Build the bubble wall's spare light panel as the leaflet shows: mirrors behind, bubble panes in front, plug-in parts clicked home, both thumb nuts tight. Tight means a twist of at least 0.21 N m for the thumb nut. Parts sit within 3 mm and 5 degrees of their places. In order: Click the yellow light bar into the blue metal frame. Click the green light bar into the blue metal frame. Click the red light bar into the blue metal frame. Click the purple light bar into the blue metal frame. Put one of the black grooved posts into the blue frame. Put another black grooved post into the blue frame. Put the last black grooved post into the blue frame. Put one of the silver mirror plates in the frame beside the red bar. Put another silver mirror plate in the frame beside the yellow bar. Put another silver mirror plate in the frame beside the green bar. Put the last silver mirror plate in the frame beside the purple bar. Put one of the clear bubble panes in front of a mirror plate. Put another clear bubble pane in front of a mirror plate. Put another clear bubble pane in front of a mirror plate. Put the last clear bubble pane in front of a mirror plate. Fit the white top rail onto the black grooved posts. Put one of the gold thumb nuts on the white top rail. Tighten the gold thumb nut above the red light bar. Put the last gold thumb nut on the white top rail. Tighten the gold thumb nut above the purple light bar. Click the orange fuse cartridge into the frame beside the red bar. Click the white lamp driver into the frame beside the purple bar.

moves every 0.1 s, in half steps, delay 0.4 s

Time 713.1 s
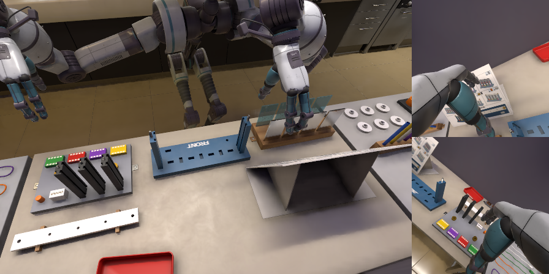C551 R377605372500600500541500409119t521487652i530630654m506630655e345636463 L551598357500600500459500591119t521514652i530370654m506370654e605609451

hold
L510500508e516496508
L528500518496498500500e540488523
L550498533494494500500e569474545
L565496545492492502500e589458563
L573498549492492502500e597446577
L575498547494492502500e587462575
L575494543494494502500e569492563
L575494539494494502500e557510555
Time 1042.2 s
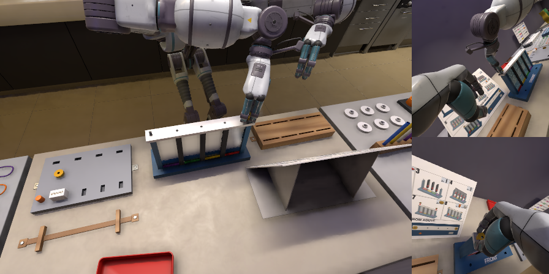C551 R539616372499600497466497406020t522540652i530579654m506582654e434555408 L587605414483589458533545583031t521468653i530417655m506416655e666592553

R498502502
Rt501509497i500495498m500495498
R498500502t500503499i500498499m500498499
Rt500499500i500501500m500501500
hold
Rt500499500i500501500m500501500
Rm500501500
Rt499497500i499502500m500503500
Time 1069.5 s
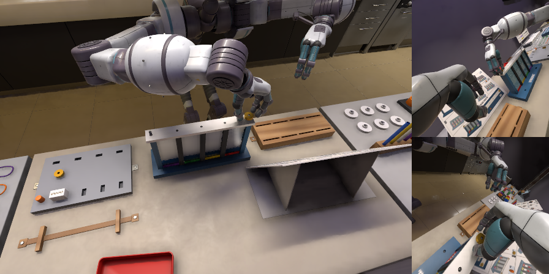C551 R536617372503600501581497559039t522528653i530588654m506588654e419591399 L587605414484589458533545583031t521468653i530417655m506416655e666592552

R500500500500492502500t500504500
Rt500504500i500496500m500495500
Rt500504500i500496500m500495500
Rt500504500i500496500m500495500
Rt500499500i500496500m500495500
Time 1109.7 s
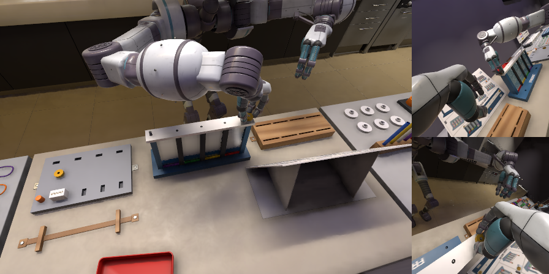C551 R537617372501600502578498562020t521535653i530575654m506576654e422591399 L587605414483589458533545583031t521468653i530417655m506416655e666592553

R502500504500574498500
R502500504500574498500
R502500504498572498500
R502500504498572498500e484462520
R504500502498572498500e498462514
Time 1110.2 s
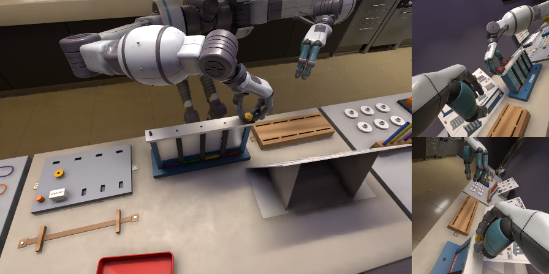C551 R537617372502600500600498498020t521535653i530575654m506576654e406585405 L587605414483589458533545583031t521468653i530417655m506416655e666592553

R504500502498572500500e512458508
R502500502498574500500e526454504
R502500500498574500500t505519495m501491497e538454501
R502500500498572502500e550452499
R502500502500572502500e562452497
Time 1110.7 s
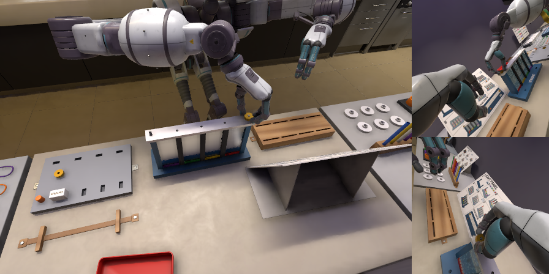C551 R538617372502600499577497436020t520536653i531574654m505577655e403573410 L587605414483589458534545583031t521468653i530417655m506416655e666592552

R502500500500574502500e570454495
R500500500498574502500m500488495e578456495
R500500500498572502500e580462497
R500500500500564502500e576470497
R498500500500554504500t503519495i498489497m501486495e564480497
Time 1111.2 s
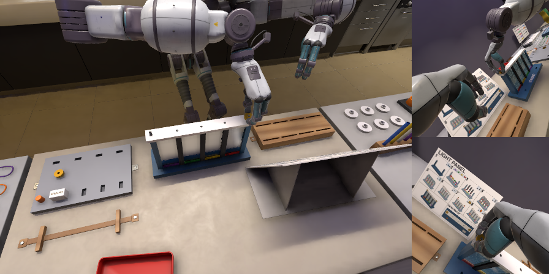C551 R539617372502600498526498404018t522537653i531573654m506578655e413564409 L587605414483589458533545583031t521468653i530417655m506416655e666592553

R494500502500540504500t501516495m501485494e546500491
R494500504500528502500e530526480
R492500506500516502500t500517495m501483494e514528484
R490500506500508502500e506514492
Rt496514496i500495498
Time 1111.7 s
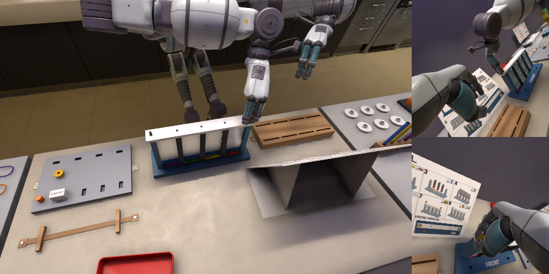C551 R540617371500600497470497405014t523539652i530569653m505579656e431556408 L587605414483589458533545583031t521468653i530417655m506416655e666592552

Rt497516495i500493497m501489496
hold
hold
Ri499495498
Rt499507498i500497499m501494498
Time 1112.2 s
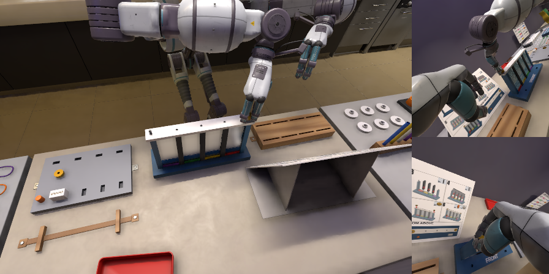C551 R540616371499600497461497408009t526542652i530565653m505578655e435560405 L587605414483589458533545583031t521468653i530417655m506416655e666592553

Rt500499500i501500500m500499500
Ri500501500m499500500
Rt499499500m500500499
Rt499499500i499499499m500500499
Rt499498500i499499499m500500499
Rt498494500i499504499m500504499
Rt496488501i499515500m501507499
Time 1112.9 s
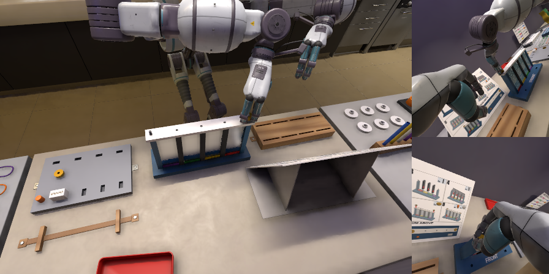C551 R539617371499600497461497408012t528541652i531568653m505580656e435560405 L587605414483589458533545583031t521468653i530417655m506416655e666592553

Rt495487501i499519500m501509499
Rt496492501i498518500m501505500
Ri499508501
Rt499501500i500499501m500499500
R500500500500496500500t499501500
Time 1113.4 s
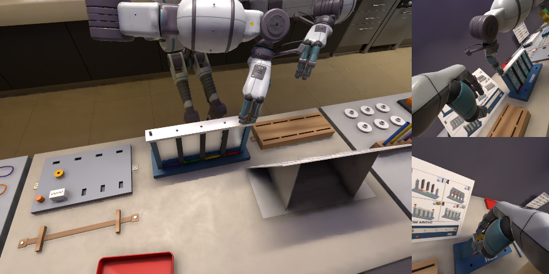C551 R538617371499600497460497408031t525532653i530580653m505586655e434560406 L587605414483589458534545583031t521468653i530417655m506416655e666592552

R498500502500490500500
R496498502500478500500
R496498502500468500500
R498500500500460500500
R500500500500454500500e448524501
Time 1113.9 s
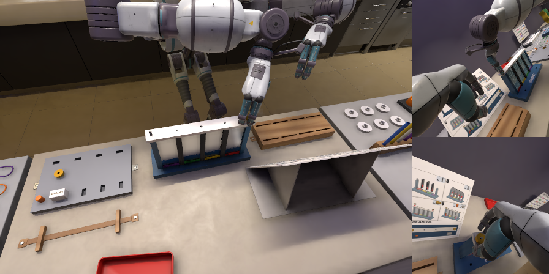C551 R538617371499600497462497408042t522527653i529590654m506589655e434560406 L587605414483589458533545583031t521468653i530417655m506416655e666592553

R500500500500456498500
R498502498500462498500
R498500500500470498500
R500500502500478498500t500501500
R500500502502486498500t500504500i500496500m500496500
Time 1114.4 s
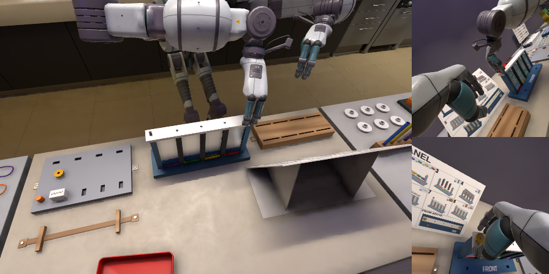C551 R538616372499600497496497400041t521527654i529589655m506589655e422564406 L587605414483589458533545583031t521468653i530417655m506416655e666592553

R500502500502494500500t500506500i500495500m500495500
R500502500500498500500t500506500i500495500m500495500
Rt500505500i500495500m500495500
R500500500t500505500i500495500m500495500
Rt500505500i500495500m500495500
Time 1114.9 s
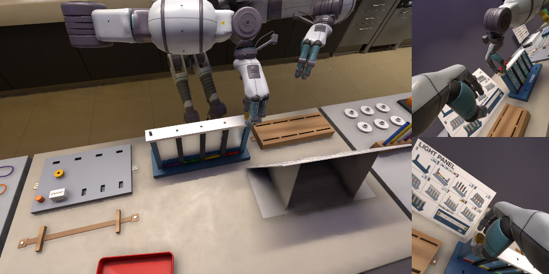C551 R538616372501600497518497402037t521529654i529587655m506587655e417566407 L587605414483589458533545583031t521468653i530417655m506416655e666592553

Rt500505500i500495500m500495500
Rt500506498i500496499m500498499
Rt501517495i500490497m500495498
R500502500500502500500t502526490i500484494m500492496
R500500500500506500500t502528490i500483494m501491496
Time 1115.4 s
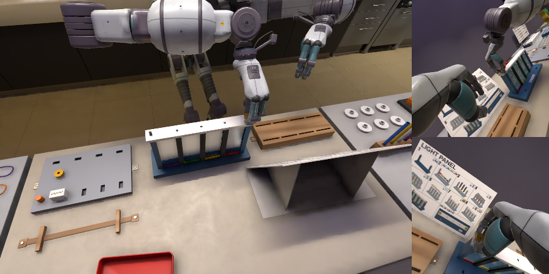C551 R538617372501600497519497402024t522536654i529581655m506580655e416566407 L587605414483589458533545583031t521468653i530417655m506416655e666592553

R500500498500510500500t502528490i499483494m501490496
R500498500500514500500
R500498500500520500500e520496496
R500498500500524500500
R498498500500524500500
R498498500500520502500
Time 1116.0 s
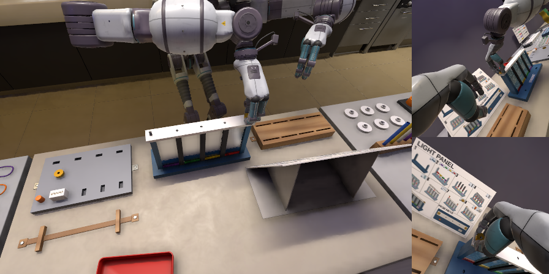C551 R538617372501600497514497401019t522539653i530578654m506579654e418566407 L587605414483589458533545583031t521468653i530417655m506416655e666592553

R498498500500516502500t507527491
R498498498500512500500
R498498500500508500500
R496500500
Rt509528491
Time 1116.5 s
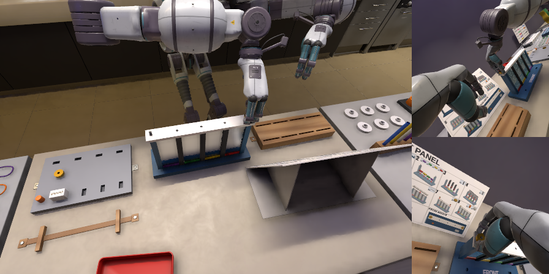C551 R538617372500600497495497400019t518539653i530578654m506579654e423563406 L587605414483589458533545583031t521468653i530417655m506416655e666592552

hold
hold
R498500500500506500500
R498500500500510500500
R498498500500514500500t509528491m500489496
R498498500500518500500
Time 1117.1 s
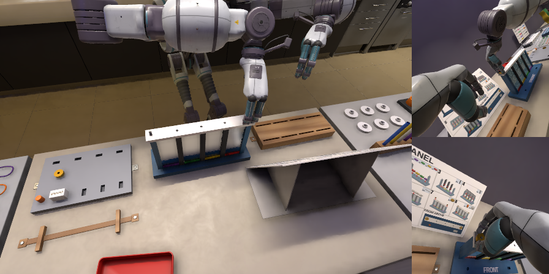C551 R538617372500600497490497401019t519539653i530577654m506579654e425562406 L587605414483589458533545583031t521468653i530417655m506416655e666592552

R498498500500522500500e524496496
R496498500500524500500t510528490e526496496
R496498500500524502500e526494498
R498498500500522502500
R496498500500516500500
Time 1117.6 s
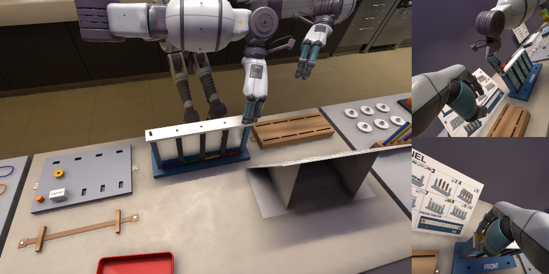C551 R539617372500600497479497402019t519539653i530577654m505579655e429561406 L587605414483589458533545583031t521468653i530417655m506416655e666592552

R496498500500510500500
R494498502500506500500t501524491m501487495
R494498504500504500500
hold
hold
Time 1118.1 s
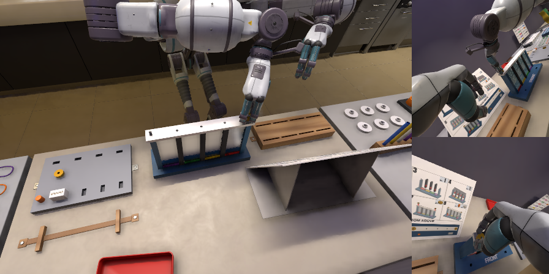C551 R539617371499600497463497407016t527541653i530576654m505580655e434560406 L587605414483589458533545583031t521468653i530417655m506416655e666592552

Rt500524491
hold
hold
Rt499524491
hold
hold
hold
Rt498523491m502487494
hold
hold
hold
Rt497524492
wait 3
Rt496524491i499486495
hold
hold
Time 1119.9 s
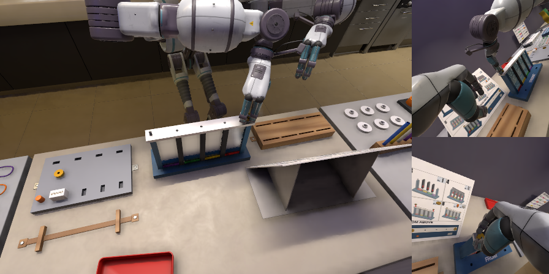C551 R539617371499600497461497408017t525541653i530576654m506580655e435560406 L587605414483589458533545583031t521468653i530417655m506416655e666592552

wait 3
Rt495524491m501486494
hold
Rt496517494i500491497m501490496
Rt499505499i500497499m500497499
Rt500499500i500501500m499500500
Rm500501500
Rt499500500i499500500
Rt499500500i499500500m500501500
Rt499498500i499502500m500503500
Rt498492500i500507500m500506500
Rt496488499i500511499m500507499
Rt497491500i500510500m500504500
Rt498496500i500504500
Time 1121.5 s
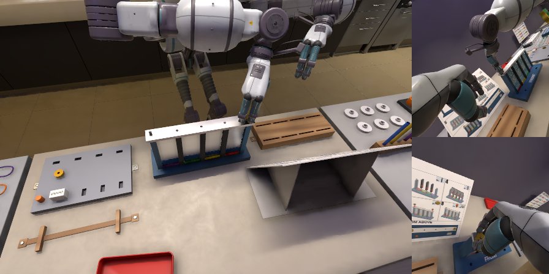C551 R538617372499600497460497408022t526538653i530579654m506582655e434560406 L587605414483589458533545583031t521468653i530417655m506416655e666592552

Rt499500500i500499501
hold
R498500500500492500500
R494500502500484500500
R494500502500474500500
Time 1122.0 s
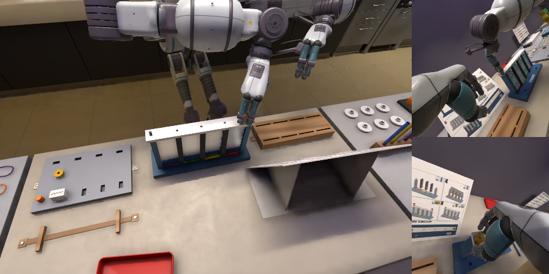C551 R538617372499600497460497408043t522526653i530591654m506589655e434560406 L587605414483589458534545583031t521468653i530417655m506416655e666592552

R496500500500466500500
R498500498500464500500e460518499
R498502500500468500500
R498502500500476498500
R500502500500484498500t500501500i500497500m500497500
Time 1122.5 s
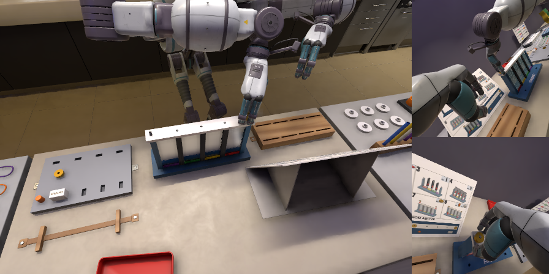C551 R537617372499600497471497404041t522527653i530589655m506589655e430560406 L587605414483589458533545583031t521468653i530417655m506416655e666592552

R500500500500490500500t500504500i500494500m500494500
Ri500494500
Rt500504501i500494500m500494500
Rt500503501i500494500m500494500
Rt500504500i500499500m500494500
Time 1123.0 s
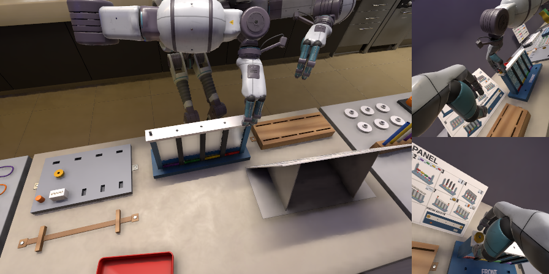C551 R537617372500600497498497400039t522528653i530587655m506587655e422564407 L587605414483589458534545583031t521468653i530417655m506416655e666592553

Rt500506499m500494499
Rt500506499m500494499
Rt500502500m500499500
Rt500510498i500490498m500497499
R500500500500504500500t501520494i500484495m500493497
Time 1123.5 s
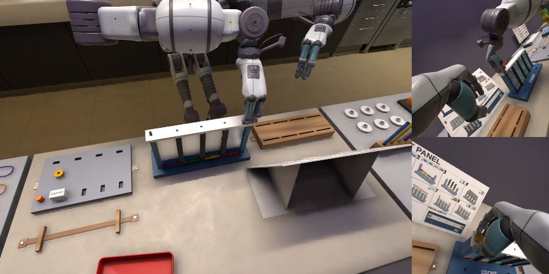C551 R537617372500600497499497400025t522534654i530581655m506577655e421564407 L587605414483589458533545583031t521468653i530417655m506416655e666592553

R502500500500508500500t502527490i499480493m501490495
R502500500500514500500t502519494i499486495m501494497
R500500500500518500500t502517495i499487496
R500498502500520500500t502518495
R500498502500524500500e526496496
